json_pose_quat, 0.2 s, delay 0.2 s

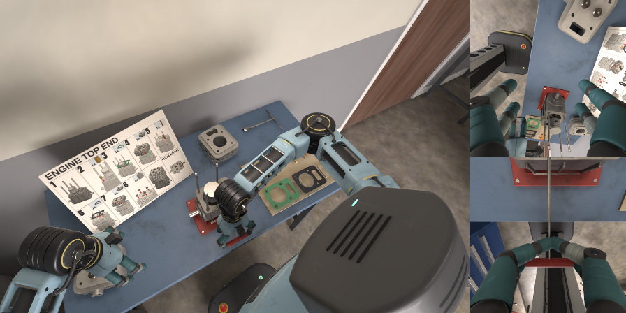R 281 1 151, -15 2 -99, -10 -99 -1, 0, tips 19 0 125, 19 9 128, -19 44 131, -19 -40 131. L 363 274 282, 3 -20 -98, 99 14 0, 82, tips 19 49 131, 19 -49 131, -19 -49 131, -19 49 131. Base. Camera 135 153 923, 41 -35 -84, -58 -81 6
{"right": {"position": [0.281, 0.001, 0.151], "rotation": [0.008, -0.996, 0.051, 0.076], "gripper": 0.000, "thumb": [0.019, 0.000, 0.125], "index": [0.019, 0.009, 0.128], "middle": [-0.019, 0.044, 0.131], "ring": [-0.019, -0.040, 0.131]}, "left": {"position": [0.363, 0.274, 0.282], "rotation": [0.077, 0.654, 0.750, -0.068], "gripper": 0.082, "thumb": [0.019, 0.049, 0.131], "index": [0.019, -0.049, 0.131], "middle": [-0.019, -0.049, 0.131], "ring": [-0.019, 0.049, 0.131]}, "base": [0.000, 0.000, 0.000]}

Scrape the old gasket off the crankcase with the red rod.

{"right": {"position": [0.277, -0.028, 0.148], "rotation": [0.006, -0.995, 0.055, 0.086], "thumb": [0.019, 0.028, 0.102], "index": [0.019, -0.035, 0.084], "middle": [-0.019, -0.024, 0.094], "ring": [-0.019, 0.024, 0.093]}, "left": {"rotation": [0.076, 0.654, 0.750, -0.067], "gripper": 0.083, "thumb": [0.019, 0.050, 0.131]}}
